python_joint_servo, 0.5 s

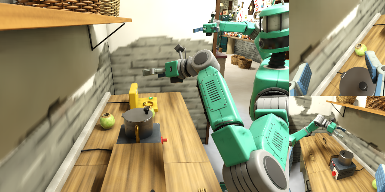R joints 148 46 58 100 27 -51 103, 414 -99 1403, -9 99 -7, 100 9 -1, 116. L joints 166 94 59 135 68 68 26, 436 447 1279, 97 -3 -25, -11 -94 -31, 84. Torso joints 289. Base. Camera 43 1036 1476, 56 -74 -38, -81 -58 -6
right.servo_j([2.575, 0.809, 1.007, 1.748, 0.476, -0.897, 1.792])
right.gripper.move(0.116)
left.servo_j([2.894, 1.633, 1.031, 2.360, 1.195, 1.184, 0.453])
left.gripper.move(0.084)
torso.move(0.289)
base.move(0.000, 0.000, 0.000)

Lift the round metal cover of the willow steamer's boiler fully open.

left.servo_j([2.620, 1.469, 1.236, 2.238, 1.425, 1.395, 0.570])
left.gripper.move(0.063)
